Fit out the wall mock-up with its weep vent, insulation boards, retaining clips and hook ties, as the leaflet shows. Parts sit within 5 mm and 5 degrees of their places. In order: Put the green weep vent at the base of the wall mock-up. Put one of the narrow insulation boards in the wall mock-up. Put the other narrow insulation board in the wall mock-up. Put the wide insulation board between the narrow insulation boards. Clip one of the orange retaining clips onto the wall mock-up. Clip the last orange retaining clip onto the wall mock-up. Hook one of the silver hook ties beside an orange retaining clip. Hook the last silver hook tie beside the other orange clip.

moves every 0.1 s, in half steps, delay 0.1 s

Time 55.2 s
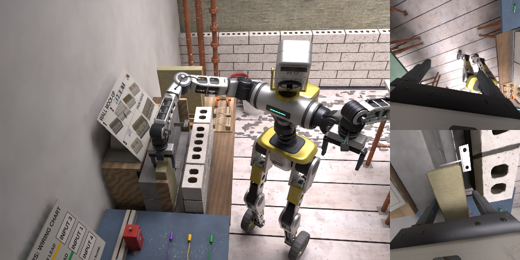C541 R442789526499600500599501488080e468719592 L611725461500600500424500564110e674690490

R500478500
R498462501
R498452501
R501450502500506500500
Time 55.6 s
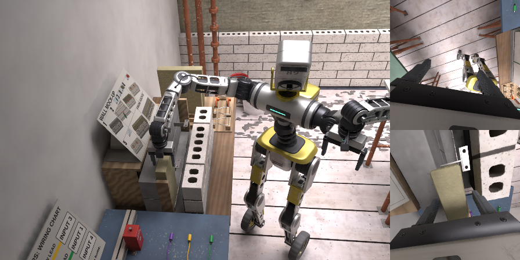C541 R442785526499600500599501488080e468718592 L611725461500600500424500564110e674690490

R503454503502514499500
R501460504500522500500
R502468506500528500500
R506476510500532500500
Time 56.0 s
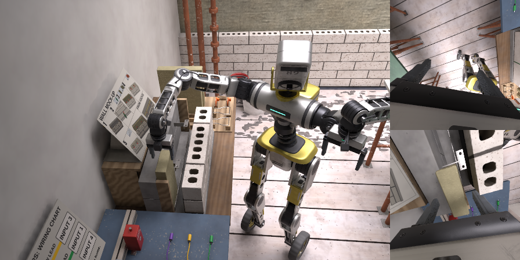C541 R443773527499600500597501476080e470714594 L611725461500600500424500564110e674690490

R509480513500532500500e505484515
R510482518500530500500
R514484520500530500500
R514490520500528500500
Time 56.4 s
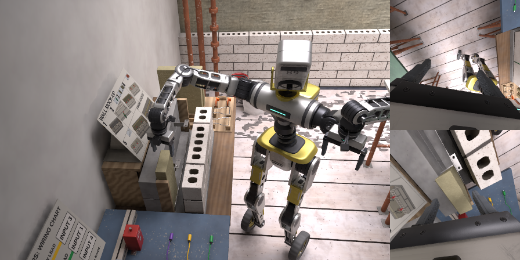C541 R445769530499600500588501453080e470711598 L611725461500600500424500564110e674689490

R511492519500524500500
R507496515502518499500
R505498509499512498500
R504500505
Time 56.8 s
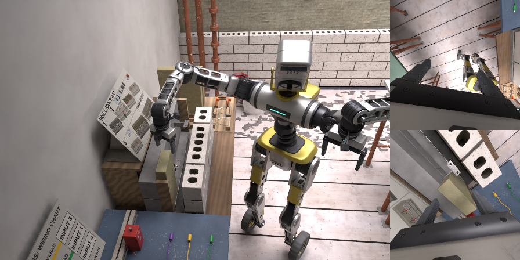C541 R447767533499600500580501440080e471711601 L611725461500600500424500564110e674689490

hold
hold
hold
B496500503
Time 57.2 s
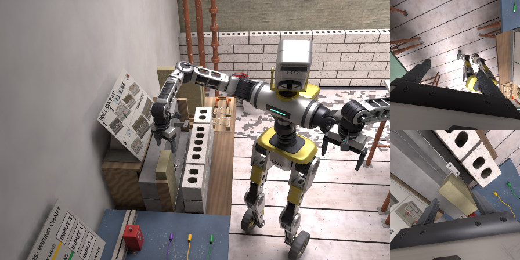C541 R447767534500600500579500438080e471711602 L611725461500600500424500564110e674689490

B486500511
B471499521
R505496503 L507498505 B458499531
R505496503 B448498538
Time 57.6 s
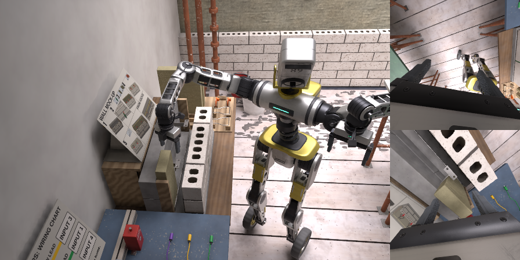C541 R454768534500600500581500442080e474711603 L620725468500600500421500561110e680689497

B443498542
B443498543
R500500500 B447498540
R499500498 B456498534
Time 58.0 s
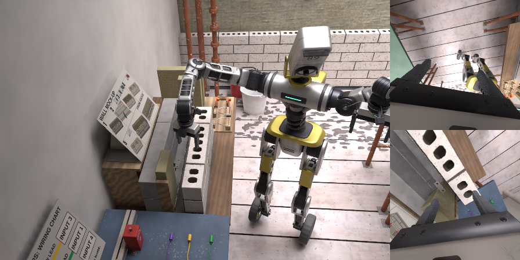C541 R477767537500600500589500454080e487711609 L651725496500600500413500549110e708690536

B468499525
B482500514
R496504498 L495502494 B495500502
B501500492
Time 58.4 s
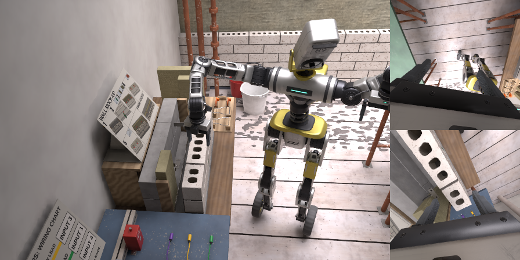C541 R485767539500600499591500459080e491711611 L661725507500600500410500545110e716690549

B502500482
B500500473
R500498503 B499500465
B499500457
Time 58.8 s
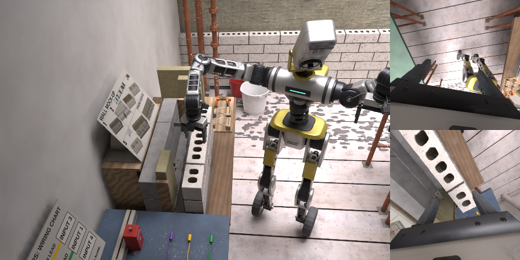C541 R480767547500600500588500453080e491711617 L654725503500600500414500550110e712689544

R498500501 B500500449
L497500500 B500500442
B500500436
B500500431
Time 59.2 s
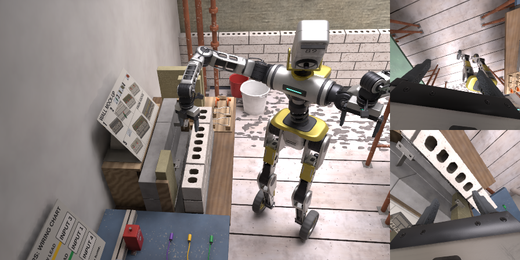C541 R472767570500600500579500439080e494711636 L636725499500600500423500564110e701689530

R501500502 B500500426
B500500423
B500500421
B500500420
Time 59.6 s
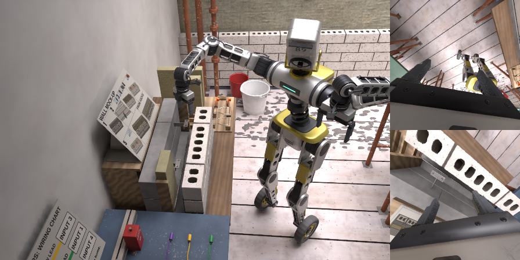C541 R468767609500600500561500421080e508711669 L608725497500600500442500581110e676689509

R500500500502502499500 B500500420
B500500422
B500500424
L500500500 B500500427
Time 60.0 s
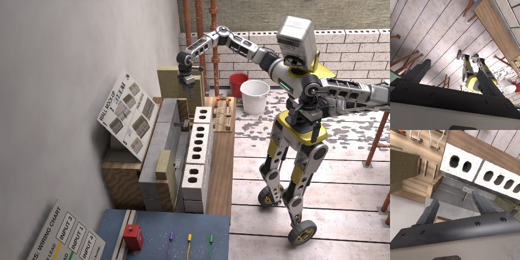C541 R472767640500600500542500409080e521711688 L585725502500600500461500592110e657689500

B500500432
B500500437
B500500443
B500500451
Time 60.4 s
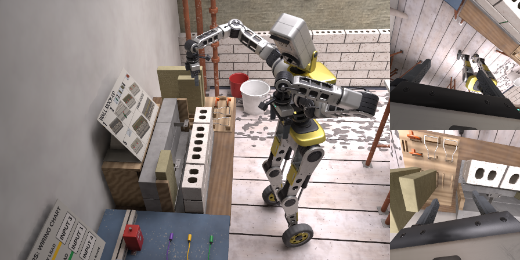C541 R483767672500600500520500402080e545711709 L562725511500600500482500598110e629689493

R499500498 B500500459
L502500499 B500500467
B500500475
R499500498501498502500 B500500485
